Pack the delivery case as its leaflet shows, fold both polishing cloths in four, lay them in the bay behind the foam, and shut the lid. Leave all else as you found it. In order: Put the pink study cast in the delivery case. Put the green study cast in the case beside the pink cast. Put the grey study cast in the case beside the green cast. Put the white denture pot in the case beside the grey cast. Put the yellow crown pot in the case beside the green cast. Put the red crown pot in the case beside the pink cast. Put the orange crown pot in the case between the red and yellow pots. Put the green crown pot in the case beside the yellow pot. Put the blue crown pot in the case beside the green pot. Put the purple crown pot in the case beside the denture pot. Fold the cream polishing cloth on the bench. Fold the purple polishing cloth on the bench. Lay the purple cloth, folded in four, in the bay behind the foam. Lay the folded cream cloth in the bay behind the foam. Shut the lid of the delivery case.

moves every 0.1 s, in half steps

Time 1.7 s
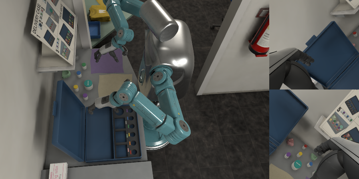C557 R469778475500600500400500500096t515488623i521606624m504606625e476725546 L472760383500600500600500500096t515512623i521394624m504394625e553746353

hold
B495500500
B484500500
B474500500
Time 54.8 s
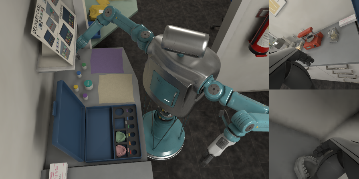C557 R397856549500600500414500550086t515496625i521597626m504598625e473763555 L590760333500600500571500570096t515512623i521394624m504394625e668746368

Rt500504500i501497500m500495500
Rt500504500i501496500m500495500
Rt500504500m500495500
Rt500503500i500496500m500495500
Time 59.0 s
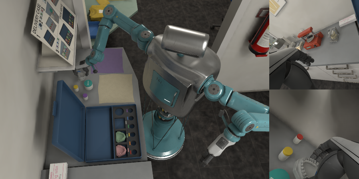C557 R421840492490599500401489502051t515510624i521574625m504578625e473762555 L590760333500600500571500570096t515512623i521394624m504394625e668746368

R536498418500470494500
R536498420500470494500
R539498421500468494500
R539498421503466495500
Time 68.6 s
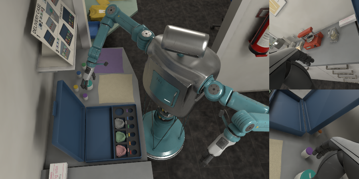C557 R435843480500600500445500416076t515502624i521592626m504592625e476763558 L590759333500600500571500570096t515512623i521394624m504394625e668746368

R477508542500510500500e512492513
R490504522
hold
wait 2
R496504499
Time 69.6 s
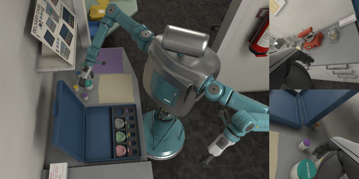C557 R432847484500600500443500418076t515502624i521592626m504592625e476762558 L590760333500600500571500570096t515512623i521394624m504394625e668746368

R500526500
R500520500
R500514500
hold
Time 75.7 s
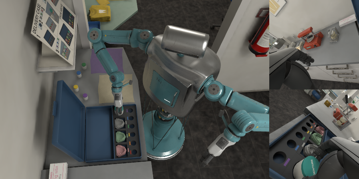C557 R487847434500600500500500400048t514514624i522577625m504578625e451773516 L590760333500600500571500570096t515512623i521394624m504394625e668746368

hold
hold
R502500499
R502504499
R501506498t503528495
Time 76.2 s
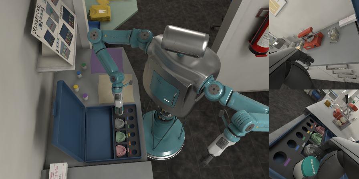C557 R487847433500600500500500400048t514514624i522577625m504578625e451773516 L590760333500600500571500570096t515512623i521394624m504394625e668746368

R500508500
R500508500
R500508500
R499508498
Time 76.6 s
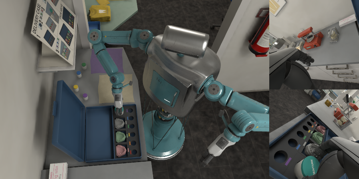C557 R487849433500600500500500400048t515514625i522577625m504578625e452774516 L590760333500600500571500570096t515512623i521394624m504394625e668746368

R499510498
R500510500t504528494i498483497
R500508500
R500506500
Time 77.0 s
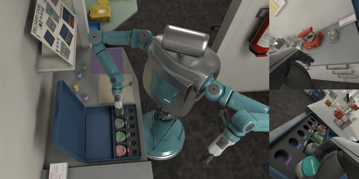C557 R487850433500600500500500400048t515514625i522577625m504577625e452775515 L590759333500600500571500570096t515512623i521394624m504394625e668746368

R500500500
hold
hold
R500500500
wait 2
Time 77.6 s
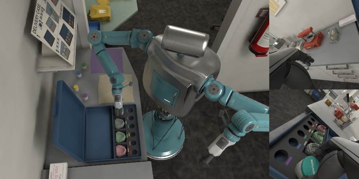C557 R487850433500600500500500400048t516514625i521577625m504577625e452775515 L590760333500600500571500570096t515512623i521394624m504394625e668746368

Rt501516498i499490499m500494499
R500498500t500501500i500499500m500499500
Rt500499500i500501500m500501500
Rt500499500i500501500m500502500
Rt500499500i500502500m500502500
Rt500498500i500502500m500503500
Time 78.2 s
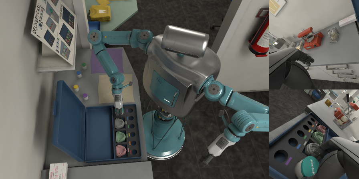C557 R487850433500600500500500400053t516511625i521579626m504580626e452775516 L590760333500600500571500570096t515512623i521394624m504394625e668746368

Rt499494500i500507500m500506500
Rt499496500
hold
R500498500t499500500
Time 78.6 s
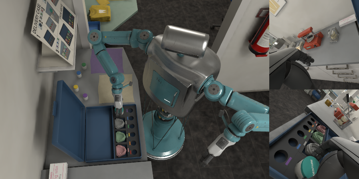C557 R487850433500600500500500400063t516507625i522586626m504585626e452775516 L590760333500600500571500570096t515512623i521394624m504394625e668746368

R500488500
R500476500
R494464502500502500500
R484460503500508500500
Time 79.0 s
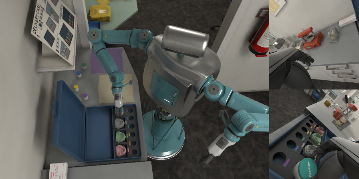C557 R487845433500600500499500400064t515507625i522586626m504585626e451772517 L590760333500600500571500570096t515512623i521394624m504394625e668746368

R470466505500514500500
R462476505500516500500
R466486504500516500500
R476494503500512500500
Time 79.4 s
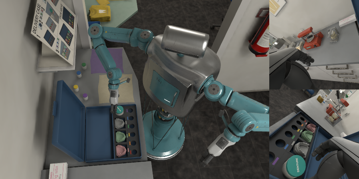C557 R480840434500600500488500401064t515507625i522586626m504585626e452769521 L590760333500600500571500570096t515512623i521394624m504394625e668746368

R488498502
hold
hold
R497502503500502500500t500499500m500499500
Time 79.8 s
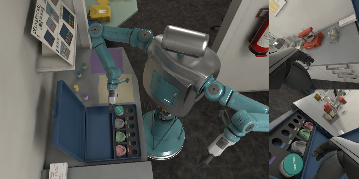C557 R478839435500600500486500401064t515507625i522586626m504585626e452769522 L590760333500600500571500570096t515512623i521394624m504394625e668746368

R483502513500508500500t500503500i500496500m500495500
R466500525500514500500
R447500539500522500500
R432502550500528500500t500503500i500497500
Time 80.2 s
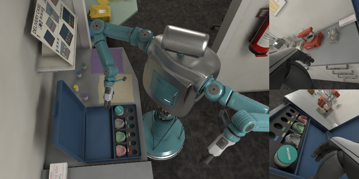C557 R470839441500600500474500404057t515510625i521582626m504581626e455768529 L590760333500600500571500570096t515512623i521394624m504394625e668746368

R426502554500530500500t500503500
R425500554500530500500t500503500
R424500552500530500500t500504499i500496499m500498499
R423502550500530500500t500501500i500499500m500500499
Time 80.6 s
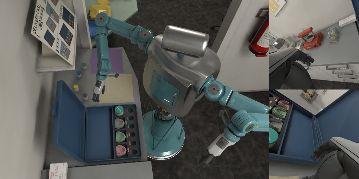C557 R454840452500600500453500412050t515514624i521579625m504580625e461765541 L590760333500600500571500570096t515512623i521394624m504394625e668746368

R425502550500530500500i500501500
R423502549501530502500t500499500m500501500
R423506549501530502500
R423510549500530500500
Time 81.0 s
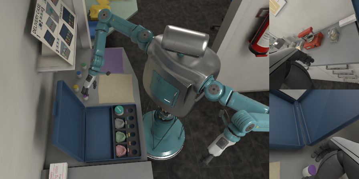C557 R440840462500600500437500422052t515513625i521580626m504580625e466763547 L590759333500600500571500570096t515512623i521394624m504394625e668746368

R422514547500528500500
R422516545500528500500
R422516545501528502500
R424518544501528502500
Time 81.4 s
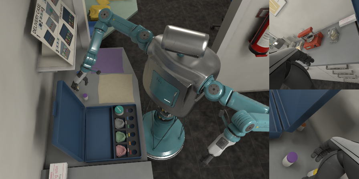C557 R421844473500600500420500439052t515513624i521581626m504580625e466763548 L590760333500600500571500570096t515512623i521394624m504394625e668746368

R439514533500522500500
R456510522500516500500
R478504511
R493502504
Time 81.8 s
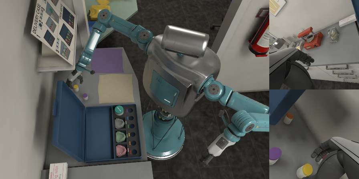C557 R413846477500600500415500447052t515513624i521581626m504580625e465764547 L589760333500600500571500570096t515512623i521394624m504394625e668746368

hold
hold
R498504499
R494510500
R491518499
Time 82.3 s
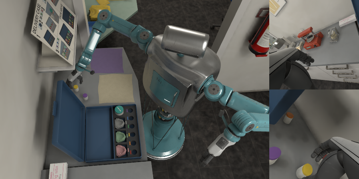C557 R413847477500600500415500447052t515513624i521581626m504580625e465764546 L590760333500600500571500570096t515512623i521394624m504394625e668746368

R492524500
R494526500
R498526501
R500522500
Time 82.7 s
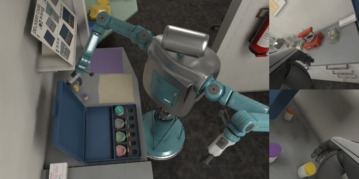C557 R412852477500600500415500447052t515513624i521581626m504580625e463766544 L590760333500600500571500570096t515512623i521394624m504394625e668746368

R498514501
R500508500
hold
hold
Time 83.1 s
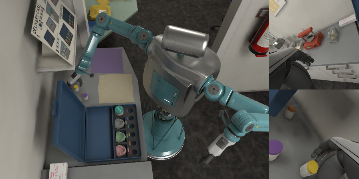C557 R411854477500600500415500447052t515513624i521581626m504580625e463766543 L590760333500600500571500570096t515512623i521394624m504394625e668746368

hold
Rt500505500i500495500m500496500
hold
Rt500505500i500495500m500496500
Rt500504500i500495500m500496501
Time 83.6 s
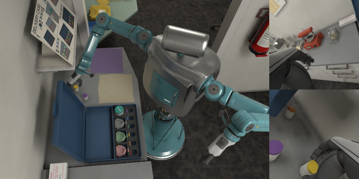C557 R411854477500600500415500447043t515518624i521575626m504576625e463766543 L590760333500600500571500570096t515512623i521394624m504394625e668746368

Rt500504500i500495500m500496501
Rt500504500i500494500m500495500
Rt500504500i500494500m500494500
Rt500504500i500494500m500494500
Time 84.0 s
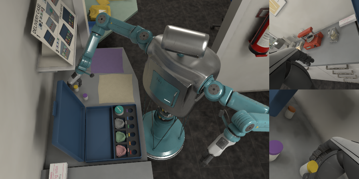C557 R411854477500600500415500447031t515522625i521568626m504570626e463766543 L590760333500600500571500570096t515512623i521394624m504394625e668746368

Rt500504500i500494500m500495500
Rt500505500i500494500m500494500
Rt500505500i500494500m500494500
Rt499500500i500499500m500494500
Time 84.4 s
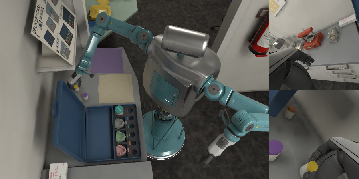C557 R411854477500600500415500447024t515524625i522563626m504564626e463766543 L590760333500600500571500570096t515512623i521394624m504394625e668746368

Rt500506499i499495499m500499499
Rt501515496i499491497m500497498
Rt502522494i499488496m501496497
Rt502520494m501495497
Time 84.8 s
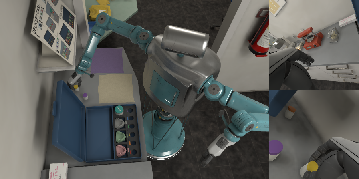C557 R411854477500600500415500447022t515526624i521563626m504564625e463766543 L590760333500600500571500570096t515512623i521394624m504394625e668746368

Rt502520494i499487495m501493497
Rt501516496i499489496m500494498
hold
R500488500
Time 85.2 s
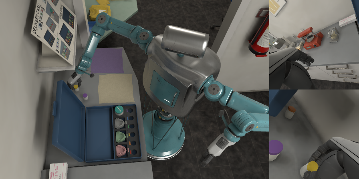C557 R411854477500600500415500447022t515526624i521563626m504564625e463766543 L590760333500600500571500570096t515512623i521394624m504394625e668746368

R504470499
R515452495501500502500
R535442485497496505500
R554446471495492506500
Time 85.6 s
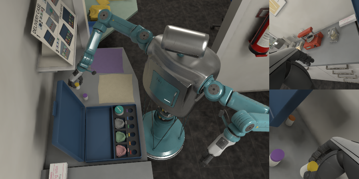C557 R416844475497600498416497446022t515526624i521563626m504564625e465764547 L590760333500600500571500570096t515512623i521394624m504394625e668746368

R567462461497490505500
R571476451499488502500t502519495i500487496m500493498
R570484447500488500500t502521494i500486496
R567488444501486498500t502523493i499485495m501492497
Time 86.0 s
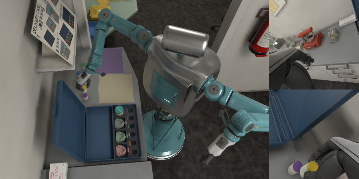C557 R431839464496600498421495439022t515526624i522562626m503564626e466763548 L590760333500600500571500570096t515512623i521394624m504394625e668746368

R567490440503486497500
R567492438503486497500
R565494438503484495500t501516496i499489497m500494498
R565494438503484495500t502518495i499488496e470510451
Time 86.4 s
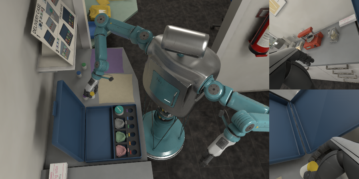C557 R445837451499600500428499430022t515526624i521562626m504564625e461766540 L590760333500600500571500570096t515512623i521394624m504394625e668746368

R565494438501484498500t502516496i499489497e470510442
R565498440501484498500i499489496
R567500440501486498500
R567500440500486500500
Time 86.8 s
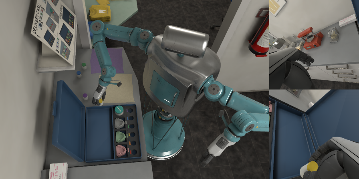C557 R459837438500600500436500423022t515526624i521562626m504564625e454769527 L590760333500600500571500570096t515512623i521394624m504394625e668747368

R567500440500484500500t501517496
R565500438500484500500
R564498437500484500500e485514417
R565498438500484500500e491512415
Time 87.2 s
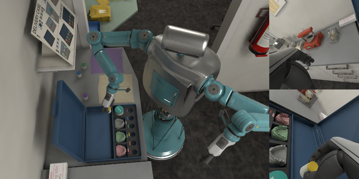C557 R473836425499600501446500416022t515526625i521562626m504564625e450773511 L590760333500600500571500570096t515512623i521394624m504394625e668747368

R565500440500484500500e495512416
R567502440499484498500
R567502440498484499500
R567500440498486501500
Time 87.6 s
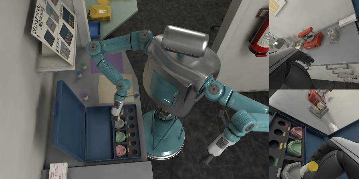C557 R485837414500600500455500411022t515526625i521562626m503564625e450776493 L590760333500600500571500570096t515512623i521394624m504394625e668747368

R568500442500488500500
R569502444500488500500
R569508446500490500500
R566518449500492500500
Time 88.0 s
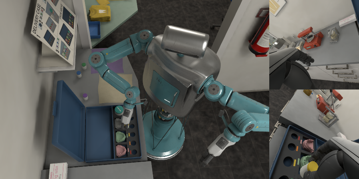C557 R501838400500600501463500407022t515526625i521562626m503564625e455780474 L590760333500600500571500570096t515512623i521394624m504394625e668747368

R561532454500494500500
R546542465498496501500t501518495
R524542482t502520494i499488496m501493497
R508532493t502522493i499486495
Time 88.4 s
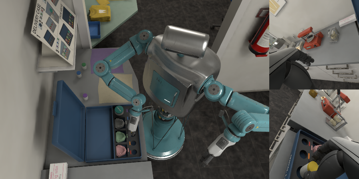C557 R509846394499600500465500406022t515526625i521562626m504564625e462786464 L590760333500600500571500570096t515512623i521394624m504394625e668747368

R502516499t502520494i499488496
Rt501516496i499490497m500494498
hold
hold
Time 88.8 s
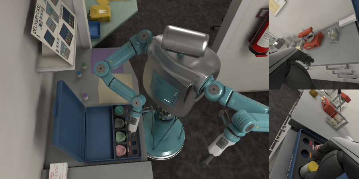C557 R509847394499600500465500406022t515526625i521562626m503564626e463787464 L590760333500600500571500570096t515512623i521394624m504394625e668747368

R499500498m501494498
R499502496
R501504496
R500506500
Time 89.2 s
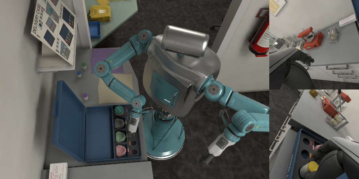C557 R509848393499600500465500406022t515526625i521562626m504564626e463787464 L590760333500600500571500570096t515512623i521394624m504394625e668747368

R500508500
R498510501
R500510500
R500510500
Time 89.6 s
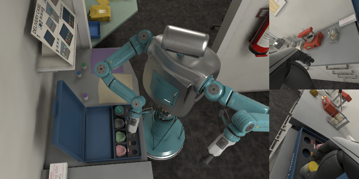C557 R509850393499600500465500406022t515526625i521562626m504564626e463788464 L590760333500600500571500570096t515512623i521394624m504394625e668747368

R500508500
R500510500
R500510500
R500510500
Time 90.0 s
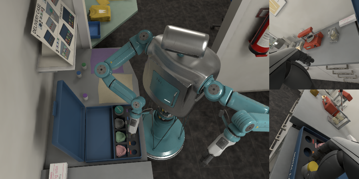C557 R509852393499600500465500406022t515526625i521562626m504564626e464789464 L590760333500600500571500570096t515512623i521394624m504394625e668747368

R500508500
hold
Rt501517495i500489496
Rt501519494i500487495m501493497
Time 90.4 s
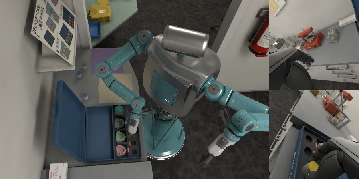C557 R509852393499600500465499406022t515526625i521562626m504564626e464790465 L590759333500600500571500570096t515512623i521394624m504394625e668747368

Rt502522493i499486495m501492497
R500502500502500499500t501511497i499493498m500496498
R501500502t500500501i499501500m499500500
Rt500499500i500501500m500501500
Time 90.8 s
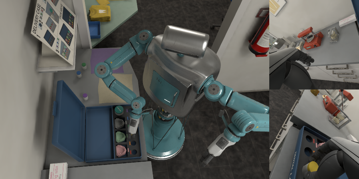C557 R510852393500600500465500406024t515525625i521563626m503565625e464790464 L590760333500600500571500570096t515512623i521394624m504394625e668747368

R498500501t500499500i500502500m500502500
Rt500499499i500502500m500503500
Rt500498500i500503500m500503500
Rt500492500i500511500m500508500
R500500500t500493500i500510500
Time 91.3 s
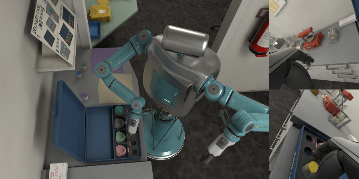C557 R509852393500600501465500406032t515521625i521568626m504569626e464789464 L590760333500600500571500570096t515512623i521394624m504394625e668747368

Rt500497500i500507500
Rt500501500
R500492500
R500478500
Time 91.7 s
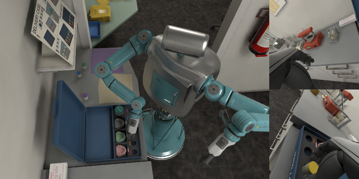C557 R509852394500600500465500406041t515519625i521575626m504574625e464789464 L590760333500600500571500570096t515512623i521394624m504394625e668747368

R497464503
R494454506500504500500
R483454513500510500500
R472464523500516500500
